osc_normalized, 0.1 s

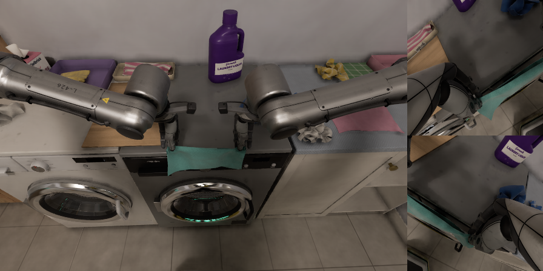R 497 -110 80, -34 0 -94, 94 0 -34, 0, tips 18 47 132, 24 61 136, 6 59 134, -12 55 131. L 497 95 79, -35 0 -94, -94 0 35, 0, tips 18 -47 132, 25 -62 135, 6 -60 134, -11 -57 132. Base. Head 0 49. Camera 134 0 546, 66 0 -75, 0 -100 0

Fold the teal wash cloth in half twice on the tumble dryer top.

[0.000, 0.000, 0.000, 0.000, 0.000, 0.000, 1.00, 0.000, 0.000, 0.000, 0.000, 0.000, 0.000, 0.000, 0.000, 0.000, 0.000, 0.000, 0.000, 0.000, 0.000, 0.000, 0.000, 0.000, 0.000, 1.00, 0.000, 0.000, 0.000, 0.000, 0.000, 0.000, 0.000, 0.000, 0.000, 0.000, 0.000, 0.000, 0.000, 0.000, 0.000, 0.000, 0.000]
